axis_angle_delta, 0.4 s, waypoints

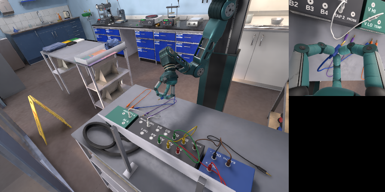R 496 -133 984, 41 -13 -90, -31 -95 0, 11, tips 0 -15 136, 11 6 136, -12 7 136. Base. Camera 1043 224 1503, -59 -54 -60, -59 79 -12

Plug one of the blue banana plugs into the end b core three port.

position: 3.1 5.4 0.5; rotation: 0.53 0.56 -0.64 16.3; gripper: 0.0; thumb: 0.0 0.3 -0.2; index: 0.0 -0.1 0.1; middle: 0.3 -0.4 -0.3
base: 0.0 0.0 0.0
